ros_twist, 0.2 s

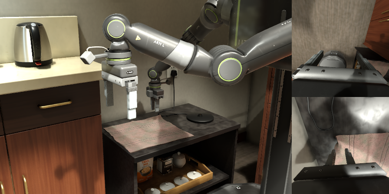R 43 -705 532, 0 0 -100, 2 100 0, 30. L 593 -92 826, 0 0 -100, 0 -100 0, 110. Camera 939 555 1083, -53 -80 -30, -83 55 0

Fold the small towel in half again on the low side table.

right_twist: {linear: {x: -0.150, y: 0.005, z: -0.023}, angular: {x: 0.01, y: 0.00, z: -0.18}}
right_gripper: {position: 0.030}
left_twist: {linear: {x: 0.000, y: 0.000, z: 0.000}, angular: {x: 0.00, y: 0.00, z: 0.00}}
left_gripper: {position: 0.110}
